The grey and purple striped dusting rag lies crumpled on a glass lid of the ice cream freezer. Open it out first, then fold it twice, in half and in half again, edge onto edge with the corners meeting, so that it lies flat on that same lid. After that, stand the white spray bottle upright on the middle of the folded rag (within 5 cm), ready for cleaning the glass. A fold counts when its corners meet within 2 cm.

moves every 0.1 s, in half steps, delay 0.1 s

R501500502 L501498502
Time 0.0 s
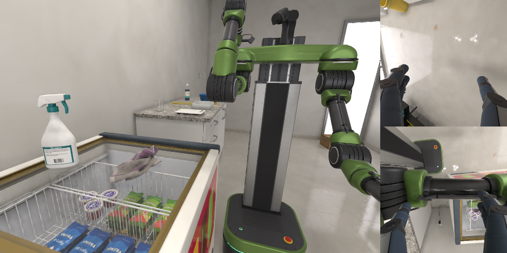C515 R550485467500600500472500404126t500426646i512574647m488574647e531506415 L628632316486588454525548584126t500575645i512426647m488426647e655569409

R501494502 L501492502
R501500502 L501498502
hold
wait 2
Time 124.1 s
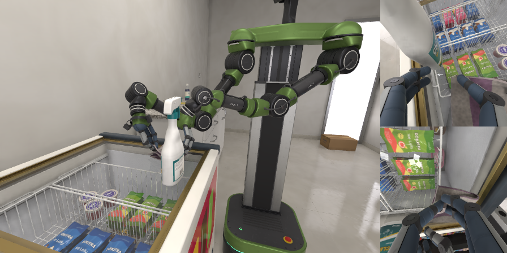C515 R462568425537593506513488598000t500494645i512504647m488505647e514550475 L489563406483581444420521556050t500534646i512468647m488467647e596526450

L502508504506472508500
L501512506510460511500
L501512506510458513500
L501512506510458513500
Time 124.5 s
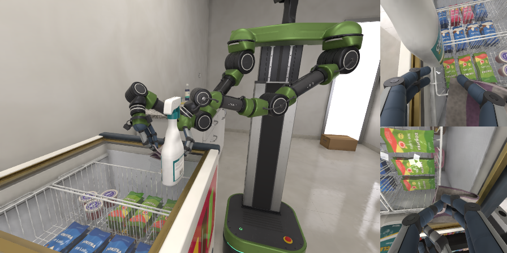C515 R462568425537593506513488598000t500494645i512504647m488505647e514550475 L489566407490583445409515540050t500534646i512468647m488467647e594524451

L502514504510458513500
L502514504510458513500
L503514505510460511500
L503508505506474508500
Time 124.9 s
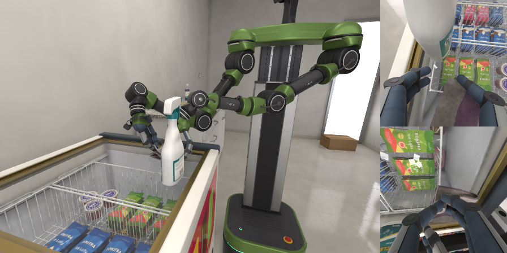C515 R462568425537593506513488598000t500494645i512504647m488505647e514550475 L489568407497586449401506516050t500534646i512468647m488467647e592521452

hold
L504500503501496502500
hold
hold
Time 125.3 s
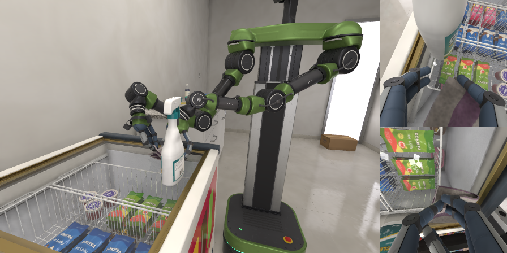C515 R462568425537593506513488598000t500494645i512504647m488505647e514550475 L489569408498587450401504510050t500534646i512468647m488467647e592520453

L503496501
L503498501
L504506500
L505514502
L505520502
L504518503
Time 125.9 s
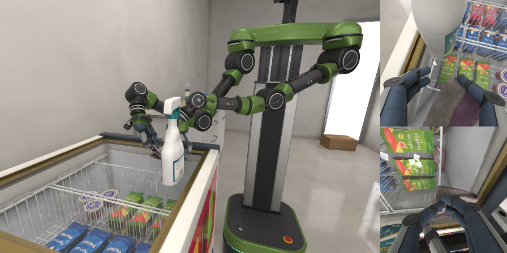C515 R462568425537593506513488598000t500494645i512504647m488505647e514550475 L489571407499587450401504510050t500534645i512468647m488467647e592520453

L504516503
L503512501
L504510500
L504506500
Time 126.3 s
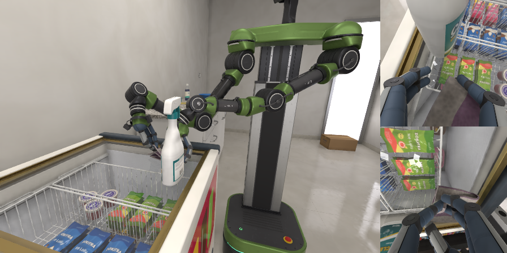C515 R462568425537593506513488598000t500494645i512504647m488505647e514550475 L489574408499587450401504510050t500534645i512468647m488467647e592520453

R501496502
R497496504 L504500503
R494496507
R493498508
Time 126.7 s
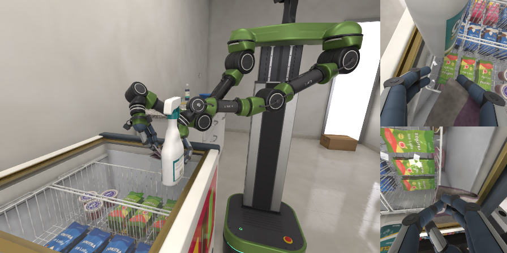C515 R462567425537593506513488598000t500494645i512504647m488505647e514549475 L489575407498587450401504510050t500534645i512468647m488467647e592520453

R493498508
R494498507
R494498507
R496498506
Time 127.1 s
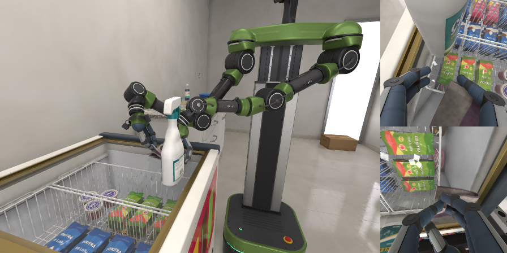C515 R460567426537593506513488598000t500494645i512504647m488505647e513549475 L488575408499587450401504510050t500534645i512468647m488467647e592520453

hold
hold
hold
R503502501t500532478i500474484m500473484 L505486502
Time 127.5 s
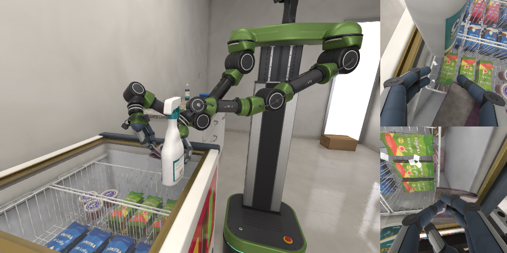C515 R460568427537593506513488598000t500494645i512504647m488505647e513549475 L489575408499587450401504510050t500534645i512468647m488467646e592520453

R503506501t500521486i500485490m500484490 L507470506
R503510501t500497497i500507498m500506498 L511448510
R502508499t500479500i500516499m500517499 L517432517
R501504497t500475501i500524500m500524500 L526412528
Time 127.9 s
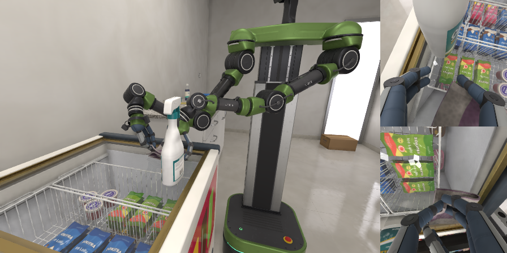C515 R460569427537593506513488598001t500490644i512509646m488509645e513549476 L490568409498587450401504510050t500534645i512468647m488467647e593523453

R500500496t500476502i500523501m500523501 L532398536
R499498494t500490501i500513501m500512501 L537390542502500499500
R501498493t500498500i500505500m500504500 L537386540502504499500
R499498489t500502500m500499500 L530382530508510498500
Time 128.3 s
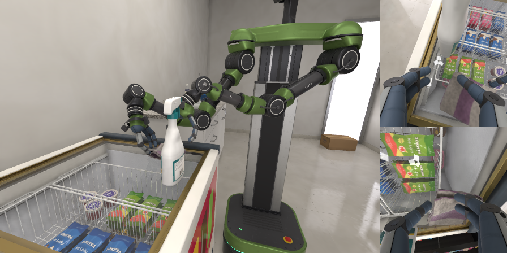C515 R459570425537593506513488598043t500469646i512529647m488529647e513548475 L495550415498587451401504511050t500534645i512468647m488467647e595527456

R497496488i500499500m500499500 L522376518513516500500
R494492487 L516372506520520500500
R490490489 L512372497522522501500
R487486491 L506374484520520500500
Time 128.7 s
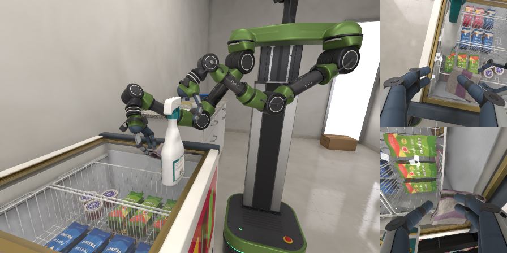C515 R458569423537593506513488598040t500471646i512528647m488528646e512547474 L498529417493591460403502522050t500534645i512468647m488467647e592521452

R480484496 L503376472516516501500
R471484505 L496384458509510500500
R462484513 L492392444504506500500
R458492524 L484416424
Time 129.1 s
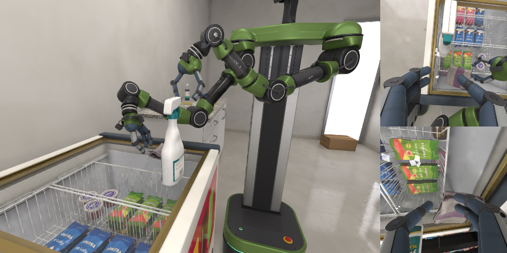C515 R453567423537593506513488598040t500471646i512528647m488528646e508543473 L497509411490594467405500530050t500534645i512468647m488467647e587506445

R458500528 L478442406
R472504524 L474474393
L474496393
L482506424
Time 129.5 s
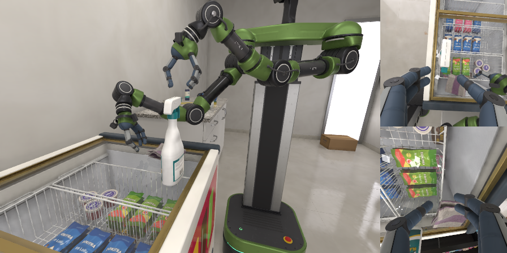C515 R447567427537593506513488598040t500471646i512528647m488528646e504541474 L492502394491594468405501530050t500534645i512468647m488467647e586487436

hold
L500502491
hold
hold
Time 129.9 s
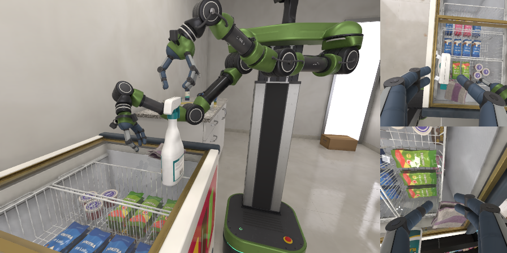C515 R447567427537593506513488598040t500471646i512528647m488528646e504541474 L490503388490594468405500530050t500534645i512468647m488467647e587482433

L501514497487500506500
L497530493477502508500
L493546490473502508500
L493548486477502507500
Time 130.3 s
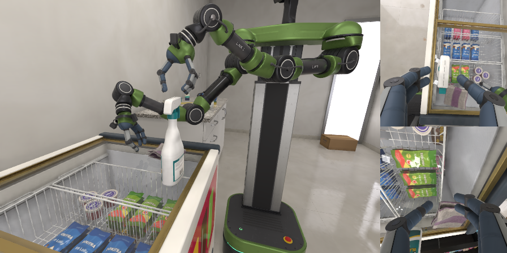C515 R447567427537593506513488598040t500471646i512528647m488528646e504541474 L489507387486590459405500531050t500534645i512468647m488467647e587491435

L494544483485500505500
L497538484
L499530483496500502500
L500526487
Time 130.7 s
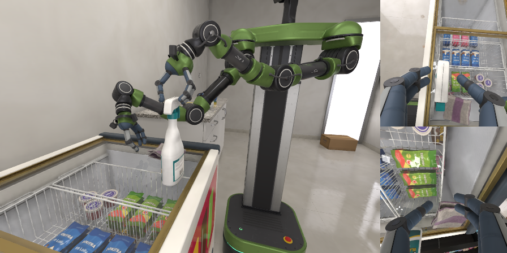C515 R447567427537593506513488598040t500471646i512528647m488528646e504541474 L488514384484587453405500531050t500534645i512468647m488467647e588497436

L501516493
hold
L503500501
hold
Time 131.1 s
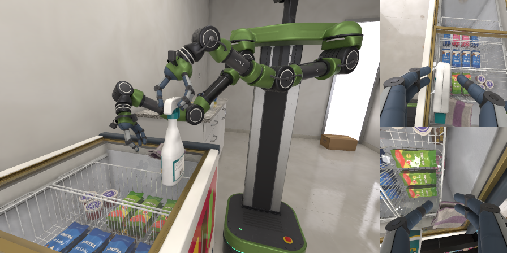C515 R447567427537593506513488598040t500471646i512528647m488528646e504541474 L487517382484587453405500531050t500534645i512468647m488467647e588497435

hold
Lt500496500i500504500m500504500
Lt500495500i500505500m500505500
Lt500495500m500505500
Lt500495500i500505500m500505500
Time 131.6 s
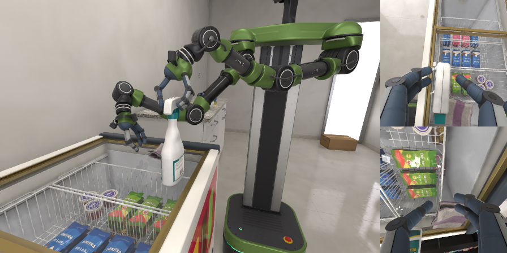C515 R447567427537593506513488598040t500471646i512528647m488528646e504541474 L487517382484587453405500531043t500530646i512471647m488471647e588497435

Lt500495500i500505500m500505500
Lt500495500i500505500m500505500
Lt500495500i500505500m500505500
Lt500495500i500505500m500505500
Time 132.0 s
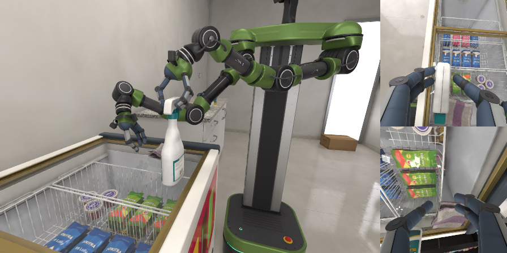C515 R447567427537593506513488598040t500471646i512528647m488528646e504541474 L487517382484587453405500531032t500525646i512477647m488476647e588497435

Lt500495500i500505500m500505500
Lt500495500i500505500m500505500
Lt500495500i500500499m500505500
Lt500495500i500499500m500505500
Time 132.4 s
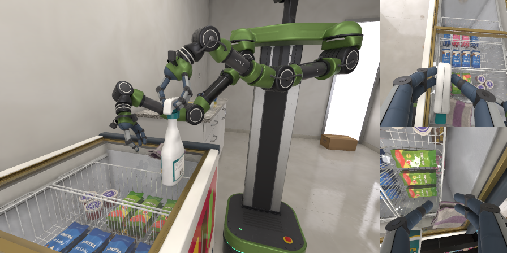C515 R447567427537593506513488598040t500471646i512528647m488528646e504541474 L487517382484587453405500531022t500520646i512480647m488481647e588497435

Lt500494498i500505499m500505499
Lt500483492i500516495m500515494
Lt500472484i500525490m500524489
Lt500470482i500526488m500527487
Li500526489
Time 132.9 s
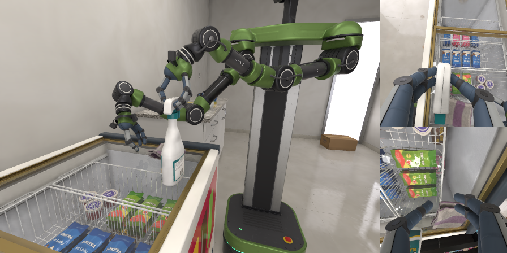C515 R447567427537593506513488598040t500471646i512528647m488528646e504541474 L487517382485587453405500531018t500516644i512482646m488481647e588497435

Lt500471484
hold
hold
hold
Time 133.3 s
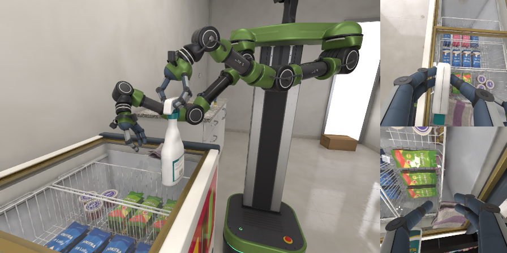C515 R447567427537593506513488598040t500471646i512528647m488528646e504541474 L487517382485587453405500531018t500516644i512482646m488481646e588497435

hold
L505494502
hold
hold
